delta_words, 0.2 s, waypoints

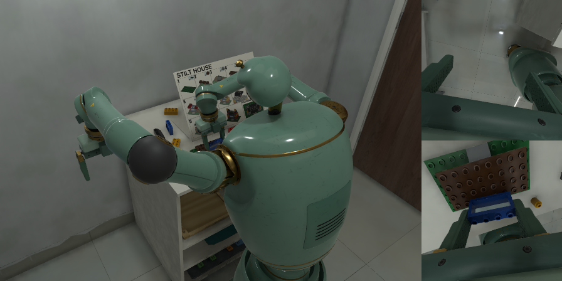R 32 855 1091, 18 98 -3, 85 -14 50, 63. L -281 672 736, 0 100 0, 83 0 56, 110. Base. Camera 926, 1 61 79, 100 -2 0

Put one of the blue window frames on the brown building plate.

R right 3 down 1 away 3 close 10 L right 0 B500500500
